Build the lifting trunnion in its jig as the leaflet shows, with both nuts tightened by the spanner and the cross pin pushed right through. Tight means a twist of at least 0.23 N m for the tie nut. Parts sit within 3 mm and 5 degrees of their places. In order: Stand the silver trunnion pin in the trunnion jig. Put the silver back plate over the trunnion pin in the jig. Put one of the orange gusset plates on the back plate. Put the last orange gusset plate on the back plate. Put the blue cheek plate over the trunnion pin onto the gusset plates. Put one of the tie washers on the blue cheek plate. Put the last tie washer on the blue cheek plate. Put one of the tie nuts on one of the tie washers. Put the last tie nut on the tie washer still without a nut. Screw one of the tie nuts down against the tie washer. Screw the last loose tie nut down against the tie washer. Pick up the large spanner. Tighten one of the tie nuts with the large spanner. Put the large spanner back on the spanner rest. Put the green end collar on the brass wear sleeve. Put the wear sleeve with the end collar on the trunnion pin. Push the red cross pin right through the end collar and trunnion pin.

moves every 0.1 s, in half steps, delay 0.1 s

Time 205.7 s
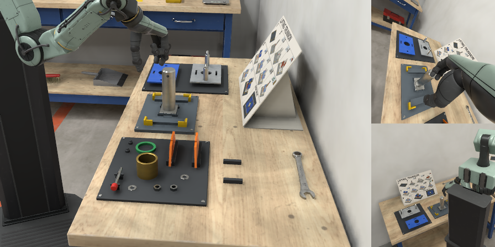C528 R474614563504600501564496577060t519517648i531596650m508596650r487548579e390604563

B500500557
B500500560
B500500563
B500500565
B500500566
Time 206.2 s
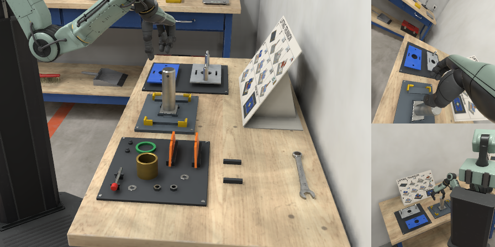C528 R478614593504600502544496590060t519517648i531596650m508596650r487548579e396604574

B500500565
B500500563
B500500560
B500500556
B500500550
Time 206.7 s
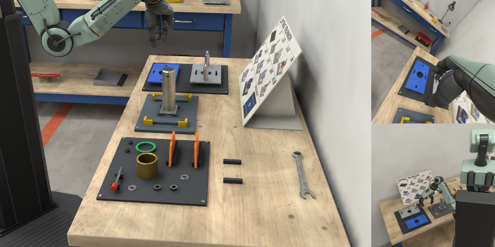C528 R475614625503600503521497598060t519517648i531596650m508596650r487548579e399604587

B500500544
B500500538
B500500530
R500500497 B500500522
B500500514
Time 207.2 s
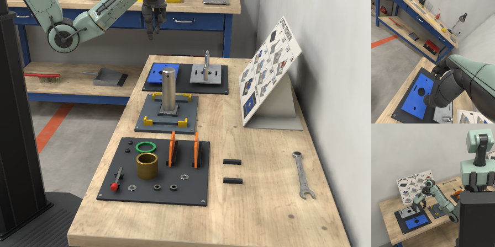C528 R469614644503600503507497600060t519517648i531596650m508596650r487548579e400604594

hold
R501500498
hold
hold
hold
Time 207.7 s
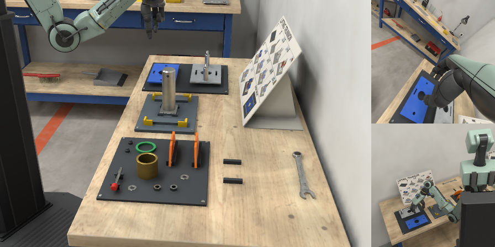C528 R468614646503600503505496600060t519517648i531596650m508596650r487548579e400604595

R504500498500506500500t500504500i500496500m500496500
R510500498497516500500t500505500i500495500m500495500
R515502497497524500500t500505500i500495500m500495500
R519504495497530500500t500499500i500499500m500499500
R521506494494534501500t501507499i500496499m500496499r500500499
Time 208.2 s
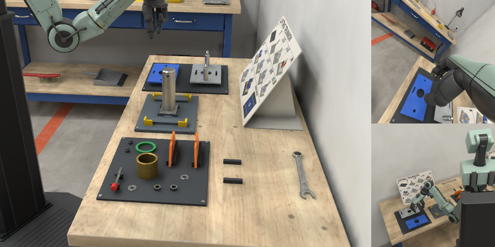C528 R471614645502600501522498598051t519521649i531591650m508591650r487548579e399605594

R519508495494536501500t500501500i500498500m500498500r500500501
R521508496496536502500t500501500i500499500m500499500
R522506495496536502500t500510499i499495500m500494499r500500498
R522506495496536502500t500500501i500500501m501500500r500500499
R522508495496536502500t500498500i500501500m500501500
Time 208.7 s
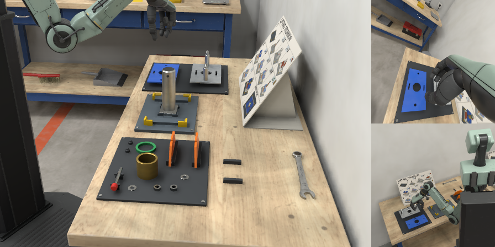C528 R477616643499600496554504584038t520529648i530586650m508586649r487548578e397605595

R522510495496536502500r500500501
R522508495496536502500t500498500r500500501
R522508495496536502500
R522508495497536503500
R522508492497536503500
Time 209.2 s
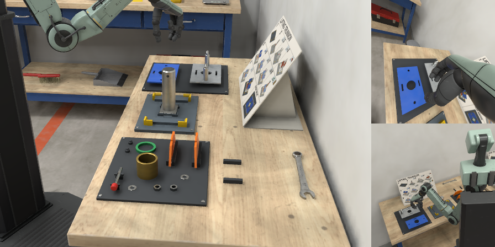C528 R483619642494600494580508560046t519523649i531588650m508588650r487548580e397605598

R522508492497536503500
R521508494497536503500
R522508495497536503500
R523508493497536503500
R525510492499536504500
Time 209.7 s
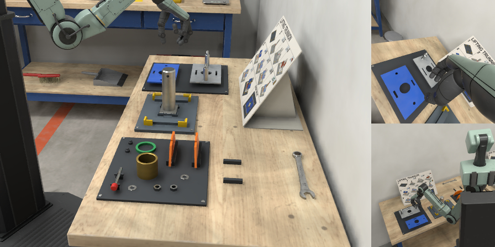C528 R489621640488599495595513528046t519523649i531588650m508588650r487548580e400603600

R525508492499536504500
R523506493499536504500
R521506494499536504500
R522506492499536504500
R522508492499536504500
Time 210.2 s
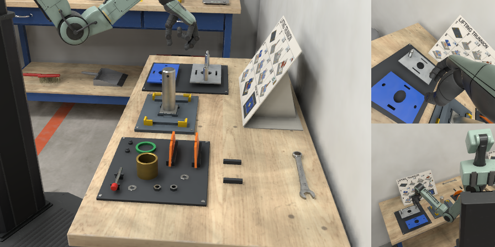C528 R495623638482598500598518494046t519523649i531588650m508588650r487548580e406600604

R520508491500534503500
R520506491502536504500
R520506491502536504500
R522508492502536504500
R522510492502536504500
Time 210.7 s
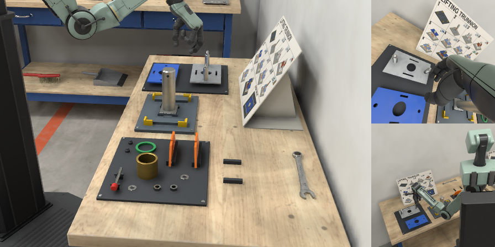C528 R501626636479597509589523461046t519523649i531588650m508588650r487548580e412596606

R522508492502536504500
R520508491502536504500
R522508492502536504500
R523508493503536503500
R524508496503534503500
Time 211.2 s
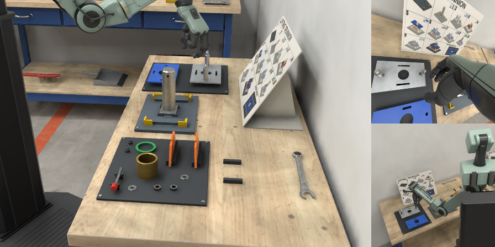C528 R507628634480596519569527433046t519523649i531588650m508588650r487548580e420591609

R523506493503534503500
R520508491503536503500
R518512491504536501500
R519512492504536501500
R520510491504536501500
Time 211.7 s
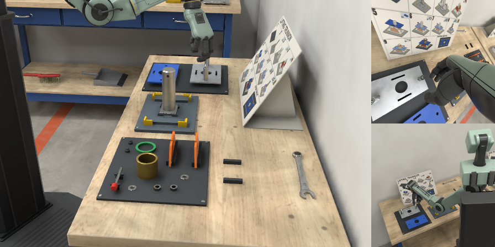C528 R513631633486595528542532415046t519523649i531588650m508588650r487548580e427585610

R520510491504536501500
R519516492504536501500
R519518492504536501500
R518522491504536501500
R518530491503534500500
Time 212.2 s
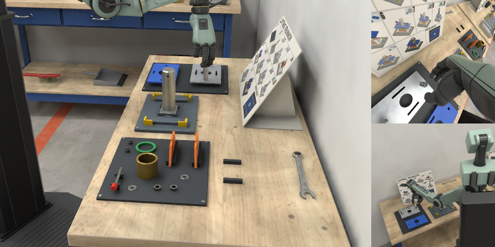C528 R519636631496593536510536407046t519523649i531588650m508588650r487548580e434578609

R516540493503532500500
R513540497504522498500
R507534498501510498500
R503520497500504500500
hold
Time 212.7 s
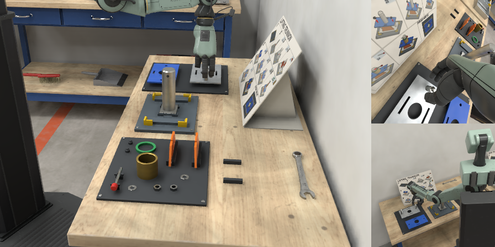C528 R522645630502593538494538408046t519523649i531588650m508588650r487548580e438574609

hold
hold
R493510502
R488522506501498498500
R487532503
R493538499
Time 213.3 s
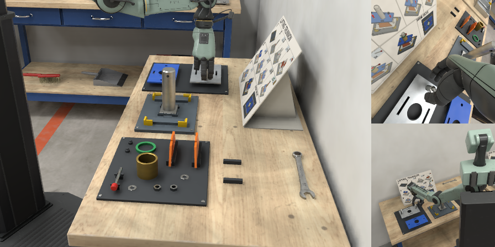C528 R521648631503592538495538408046t519523649i531588650m508588650r487548580e436576609

R497536500
R500528503
R502514501
hold
hold
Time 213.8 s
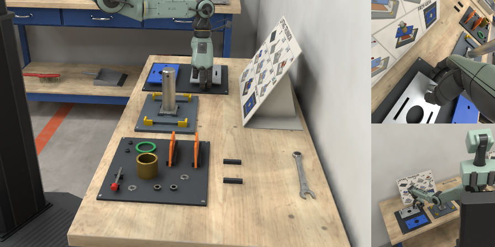C528 R520656631503592538495538408046t519523649i531588650m508588650r487548580e437575610

hold
hold
Ri500497500m500497500
Ri500496500m500495500
Ri500496500
Ri500496500m500495500
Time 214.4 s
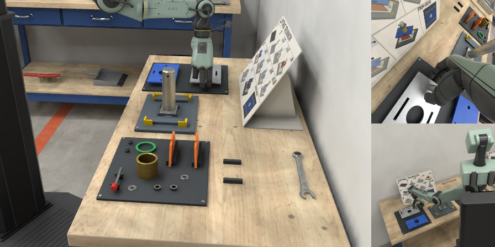C528 R520656631503592538495538408042t520523649i531585650m508584650r487548580e436575610

Ri500496500m500496500
Ri500496500m500495500
Ri500496500m500501500
Rt500508499i500498499m500498499
Rt501521496i499493498m500492497r500500497
Rt502532492i498487496m500486495r500500496
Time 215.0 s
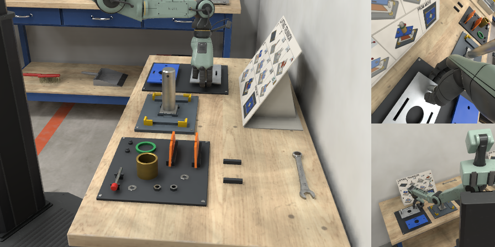C528 R520656631503592538495538408035t520527648i531581650m508581650r487548579e437575610

Rt502530492i498484496m499484494
R498500499501500498500i498483495m499482493r500500497
R498494496i498482495r500500497
R498482496i498483495r500500497
R500470497r500501497
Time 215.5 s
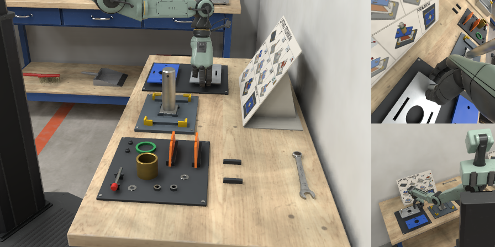C528 R520655630503593535494536407030t521531647i530581650m508580649r487548573e436576610

R503460503r500501497
R500466503
R498472499r500501497
hold
hold
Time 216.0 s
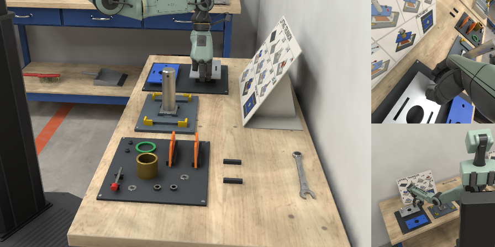C528 R520649631503594535495535406030t520531648i530580650m508580649r487550569e435577610

Rt501525493r500502499
R502486494508498499500
R503474484508496499500
R505460468507492501500
R509446451507486501500
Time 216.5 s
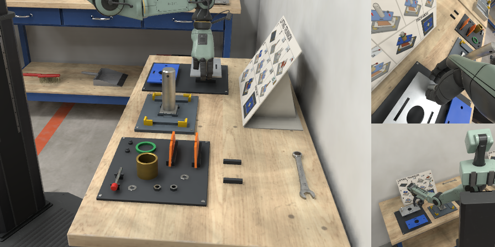C528 R521646628501594535498535406030t520531648i530581650m508580649r487552568e435578608

R513436433507480501500
R514432423507478501500
R511432416507476501500
R507436415507474501500
R501440416507472501500
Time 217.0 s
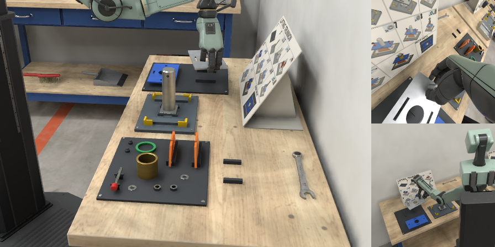C528 R524630607493594534518535408030t521531648i530581650m508580649r487552568e435580598

R500442415506472502500
R494446412506470502500
R482454411506468502500
R471462412506468502500
R461466414506468502500t499524493
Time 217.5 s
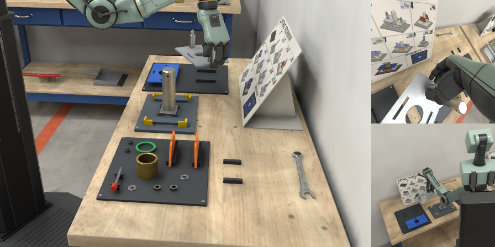C528 R521618583483594530544534417030t521531648i530581650m508580649r487552568e433584586

R453470415505468504500
R446476417505470504500
R447486426506472505500
R449496435506476505500
R460506454505482507500
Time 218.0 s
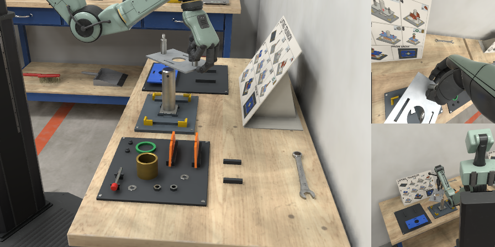C528 R507615561476594524565534432030t520531648i530580650m508581649r487552568e423591575

R475514474503490505500
R489512488503496505500
hold
hold
R498492499506500508500
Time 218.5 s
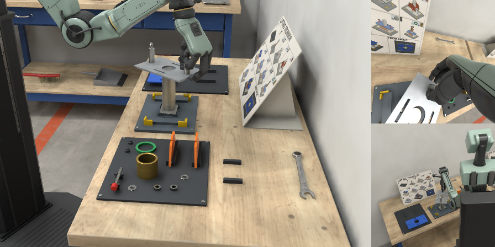C528 R504619557474594522569534435030t519531648i530580650m508581649r487552568e420594574

R498492499508500509500
hold
hold
R497490503508506506500
R495492506508510506500
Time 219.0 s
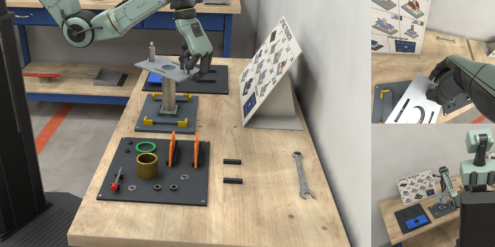C528 R504619558473593525567536435030t519531648i530580650m508581649r487552568e421593574

R495500503
R494508501505502507500
R496512499505504507500
R495514496506508505500
R486520491506516505500
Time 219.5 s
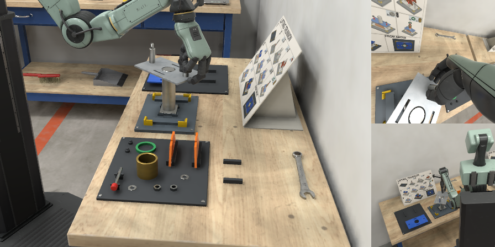C528 R503623558474593527563538432030t519531648i530580650m508581649r487552568e419594574

R479526488503526505500
R477532487503532505500
R473542486505536507500
R473544486503538505500
R472536487505538504500
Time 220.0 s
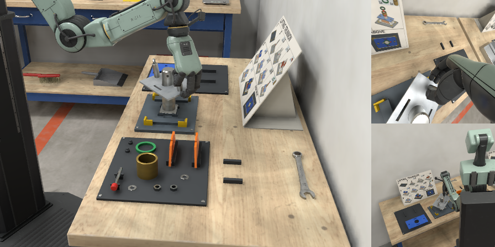C528 R498633554482592534538538416025t524533648i530575648m508579649r487552568e413598574

R466534491502536504500t499529491i499487497m499483494
R467534496500534503500i500494499m499490497
R470528496500534503500t502509497
R470524496500536503500
R467524499499536504500m499486493
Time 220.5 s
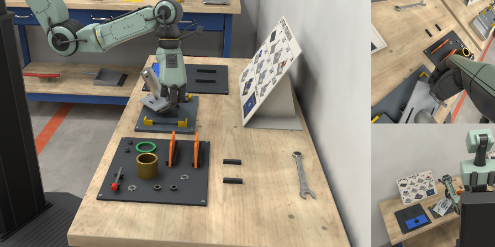C528 R491640551495592539508539408000t519555641i529566647m508574650r487552568e407601574

R466524503499532507500t504509497i499493498m499483492
R472524506501522506500t503505499m499483493
R475532508501514506500t503501501i499494499m498484494r500499501
R481542510t502496503i500496500m498486495r500499502
R491544514501502506500t502491504i500498500m498489495r500499503
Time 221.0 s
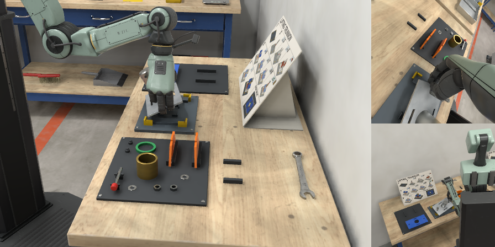C528 R486646549502592539490539409000t519556642i530568648m509574652r487551569e403603575

R496532517t501487505i500499500m499492496r500499503
Rt500488504m499493497r500499504
R496506520i499497500r500499504
Rr500499503
hold
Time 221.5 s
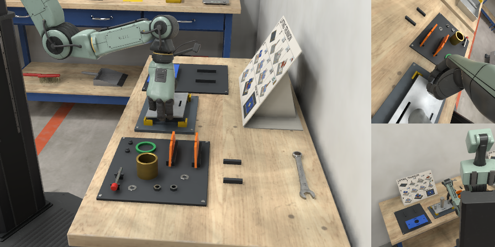C528 R487650549501592539488539409007t526549645i531574651m508575651r487549574e403603575

R493502518
R496504517
R500506518504496501500
R502508520
R502508520506496499500
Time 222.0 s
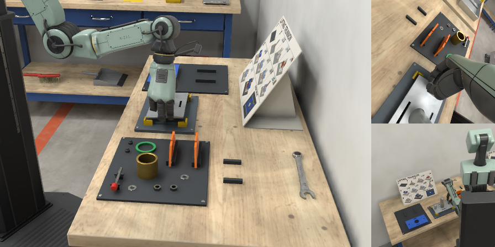C528 R488651550500592540489540409009t526548646i531575651m508576652r487549575e405602574

R499510520
R498510522
R498512522
R496514520
R496516520
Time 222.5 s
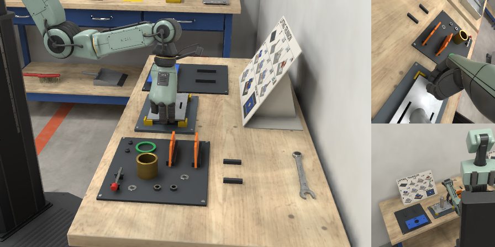C528 R488653550500591541489541410010t526547646i531575651m508576652r487549575e405602574

R496516520
R499492502503500505500
R499490504
hold
Rt497500500i500497499m500497499r500500501
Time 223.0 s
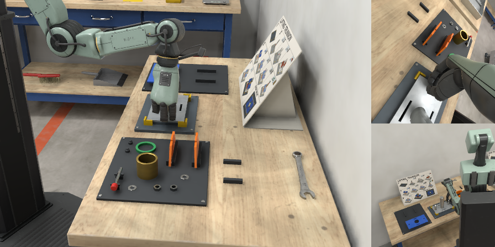C528 R489652550497590542488542410006t523543647i530568649m508568649r487549575e407601573

R494502498t497501500
R494502498t497502500
R500492500503500505500m500497500r500500499 B500500500
R500492500t497505499i500499500
R498498499i500498500m500496499
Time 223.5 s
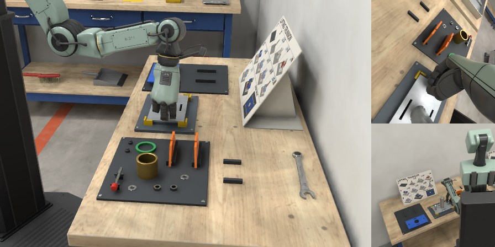C528 R489651550496590544487543411003t522544647i530566649m508567650r487549575e409600573

Rt498504499i500498500
Ri500498500m500496499
R496508502497500495500t498504499
Rt498498500i500504501m500502500r500500501
Rt497486501i501516501m500513500r500499503
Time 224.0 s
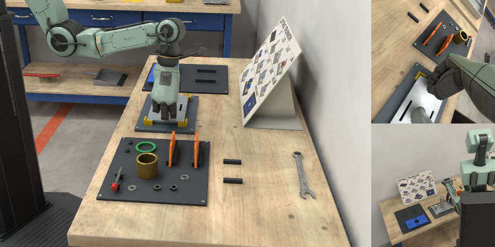C528 R489652550498591542488542410000t523547647i530564649m508565649r487549575e407601573

Rt497478502i501522501m500519501r500499505
R497502503t497479501i500517500m500519500
Rt498486500i500514500m500512500
Rt499495500i500506500m500506500
hold
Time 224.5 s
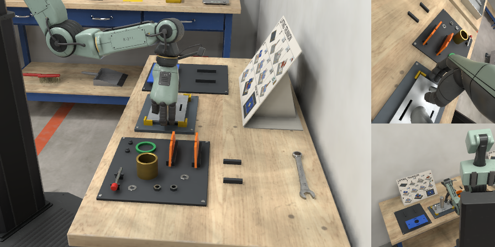C528 R489652550498591542488542410048t519522648i531589650m508588650r487548580e407601573

Rt500501500
hold
Ri500499500
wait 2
R496484502498500496500
R493464502497500495500
R496446502
R502436501500498500500t500501500i500498500m500498500
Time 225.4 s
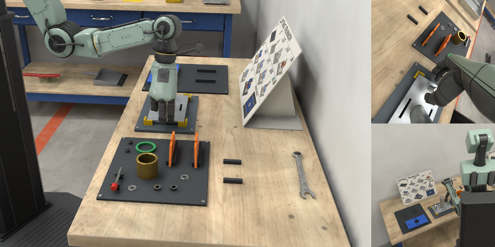C528 R488647550500591541489541409047t519522648i531589650m508589650r487548580e406601574

R513442497499496502500t500505500i500495500m500495500
R523454493497490500500t500508500
R542470490495480496500t500510500i500495500m500495500
R560484487492472494500t500503500i500495500m500495500
R571494483489468494500t500502500i500495500m500495500
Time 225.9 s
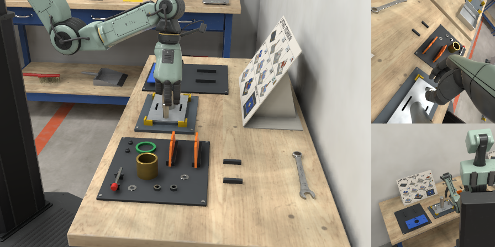C528 R495635549497592538500538408032t519532648i531583650m508583650r487548580e414597573

R573498480489466491500t500501500i500499500m500499500
R569502476489466488500t501513497i499495498m500495498r500501498
R563504474490466487500t500501500i500499500m500499500r500501500
R554504469491466485500t500502500i500498500m500498500
R546504465493466484500t501509498i499494499m499494499r500500498
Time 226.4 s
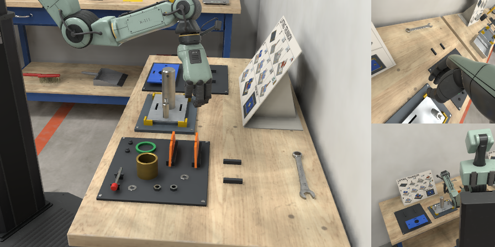C528 R513635542494596528533528410022t520537647i530578649m508578649r487549579e422591570

R538504463494466485500t500497501i500501501m500501501r500499500
R532502464494466485500m500503501r500499501
R523502462495466483500t499492502i501504501
R517504457497466485500
R508504452498466483500
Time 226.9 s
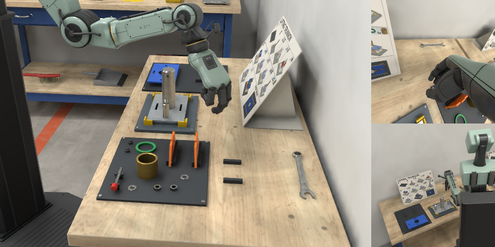C528 R522636532498597522564518425026t519534649i531578650m508578650r487548580e421591564

R503504448498466483500
R496506445500466484500
R490504443503466484500
R481502441504466485500
R472504439504466485500
